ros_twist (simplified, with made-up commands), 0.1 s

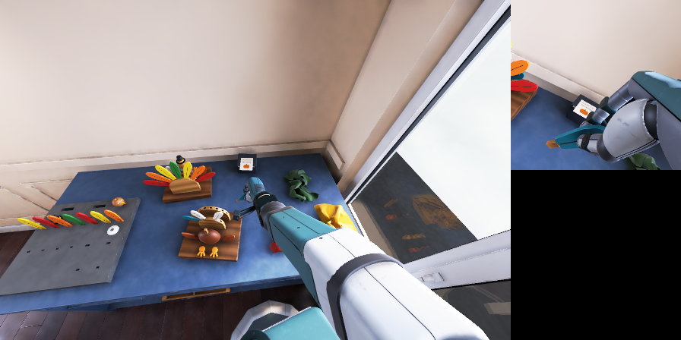R 53 580 301, -21 35 -91, 33 90 27, 2, tips 16 36 124, 22 52 126, 4 54 125. Base. Head 70 50. Camera -35 246 855, 22 60 -77, 94 -34 0

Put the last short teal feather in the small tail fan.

twist: {linear: {x: 0.000, y: 0.000, z: 0.000}, angular: {x: 0.00, y: 0.00, z: 0.00}}
gripper: {position: 0.000}
thumb: {thumb_x: 0.000, thumb_y: 0.000, thumb_z: 0.000}
index: {index_x: 0.000, index_y: 0.000, index_z: 0.000}
middle: {middle_x: 0.000, middle_y: 0.000, middle_z: 0.000}
cmd_vel: {linear: {x: 0.025, y: 0.000}, angular: {z: 0.39}}
head: {pan: 0.00, tilt: 0.00}
